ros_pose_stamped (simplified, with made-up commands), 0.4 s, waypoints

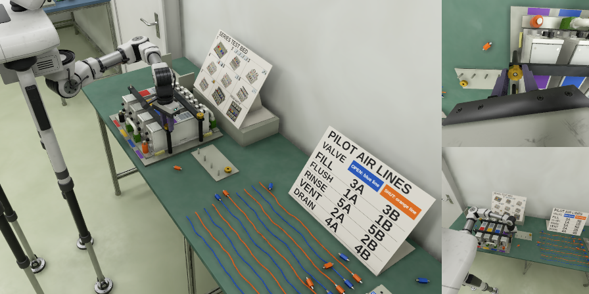R 539 -287 151, 0 0 -100, -28 96 0, 29. Base. Camera 53 -1466 1082, 41 65 -64, 85 -53 1
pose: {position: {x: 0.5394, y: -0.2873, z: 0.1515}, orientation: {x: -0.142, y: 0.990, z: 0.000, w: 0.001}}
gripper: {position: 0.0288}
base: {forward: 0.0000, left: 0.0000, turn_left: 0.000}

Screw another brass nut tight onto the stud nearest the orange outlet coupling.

pose: {position: {x: 0.5389, y: -0.2883, z: 0.1524}, orientation: {x: 0.337, y: 0.941, z: 0.000, w: 0.001}}
gripper: {position: 0.0003}
base: {forward: 0.0000, left: -0.0001, turn_left: 0.000}
